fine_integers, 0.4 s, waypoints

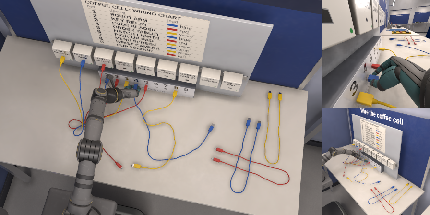R 694 -60 56, 72 -6 -69, -12 -99 -3, 3, tips 10 28 104, 14 49 105, 6 38 53. Base. Camera -35 -337 1755, 36 8 -93, 21 -98 0
69443,-6012,5563,28653,-1938,12327,263,990,2841,10359,1393,4911,10529,557,3817,5298,0,0,0

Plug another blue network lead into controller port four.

69989,-5938,5437,28672,-1852,12355,0,1848,5399,9210,1836,2320,9144,556,3821,5291,2,-5,0
